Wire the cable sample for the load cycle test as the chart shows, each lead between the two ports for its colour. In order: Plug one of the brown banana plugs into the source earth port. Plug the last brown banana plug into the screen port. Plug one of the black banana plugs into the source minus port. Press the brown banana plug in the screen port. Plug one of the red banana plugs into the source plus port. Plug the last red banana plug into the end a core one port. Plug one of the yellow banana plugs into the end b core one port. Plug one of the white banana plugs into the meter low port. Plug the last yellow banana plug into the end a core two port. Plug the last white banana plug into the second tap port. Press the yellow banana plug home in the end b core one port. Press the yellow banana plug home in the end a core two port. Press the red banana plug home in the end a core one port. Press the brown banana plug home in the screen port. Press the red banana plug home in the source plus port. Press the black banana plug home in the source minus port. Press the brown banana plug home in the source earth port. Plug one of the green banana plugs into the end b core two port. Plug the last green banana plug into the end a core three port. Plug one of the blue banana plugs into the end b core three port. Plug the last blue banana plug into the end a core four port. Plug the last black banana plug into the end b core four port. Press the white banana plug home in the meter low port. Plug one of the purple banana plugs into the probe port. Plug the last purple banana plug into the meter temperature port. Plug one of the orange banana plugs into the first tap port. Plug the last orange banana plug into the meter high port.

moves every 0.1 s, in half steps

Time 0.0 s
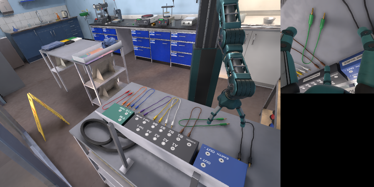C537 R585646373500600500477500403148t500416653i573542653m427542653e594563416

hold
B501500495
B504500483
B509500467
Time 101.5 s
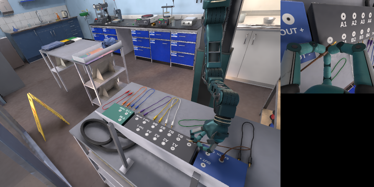C537 R542652345445583511476472593010t500486636i510506635m487508636e583612418

hold
R500498500496502494500
R498496500493504485500
R496494500490506475500
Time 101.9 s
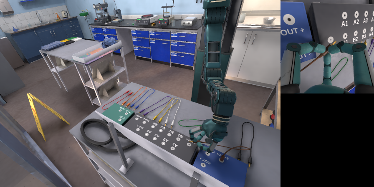C537 R542651345452587509476477594011t500486636i511506635m487508636e582612419

R494492498488508471500
R494490498486508469500
R496492498487508467500
R494492500487508467500
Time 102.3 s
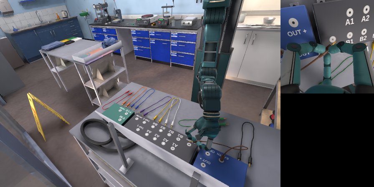C537 R542650344474596502478492597011t500486636i511506635m487508636e576611419

R494494500486508469500
R492494501486508469500
R492496501488508469500
R490496501489508467500
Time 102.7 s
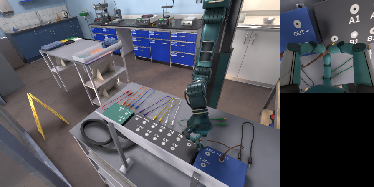C537 R541649344497600493484506598011t500486636i511506635m487508636e570611422

R492496501487508467500
R492496501486510469500
R490500501486510469500
R490500501486508469500
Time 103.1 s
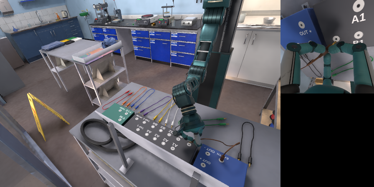C537 R540648344519597482493519598011t500486636i511506635m487508636e564611425

R490498503487508467500
R490498503487508467500
R490500503486508469500
R490502503486508469500
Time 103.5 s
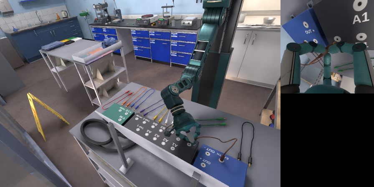C537 R538648344540587471505529596011t500486636i511506635m487508636e558610428

R490504503486508469500
R490504503486508469500t500502499m502498499
R490504505488508469500m501498499
R490502505490508475500m501498499
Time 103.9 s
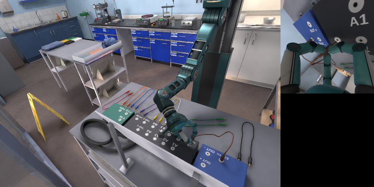C537 R537648345556573461518535592011t500486636i511506635m487508636e554609430

R494502504491506481500m501498499
Rm501498499
R500502500
hold
Ri500500499m502498498
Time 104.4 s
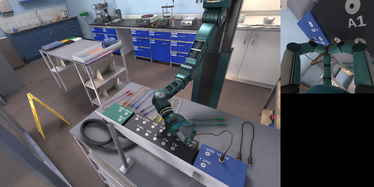C537 R536649345560568458522537590011t500486636i511506635m487508636e552609431

Rm502498498
R500502500502502498500m501498499
R502506500504504496500i500500501m501498499
R502506498m501498499
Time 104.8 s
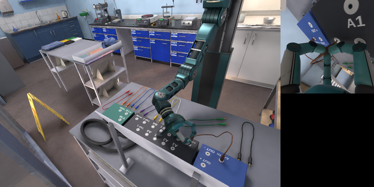C537 R536649345560568458523535591011t500486636i511506634m487508636e552609431

R502506500m501498499
R500504500m501498499
R500504500m501498499
R498504500502500502500i500500499m501498499
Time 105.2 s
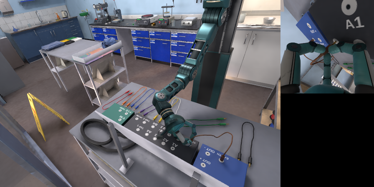C537 R536650345560568458524535591011t500486636i511506635m487508636e552609431

R496504502504500506500m501498499
R496504504507500511500m501498499
R496504504509502513500m501498499
R496506504511502513500i500500501m502498499
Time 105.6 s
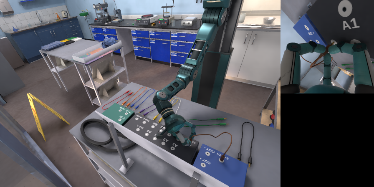C537 R535651345555574461522532592011t500486636i510506634m486508637e553609431

R496506504511500515500m502497499
R496506502511500515500m502497499
R496506502511500513500m502497499
R498504502507500509500m502497499
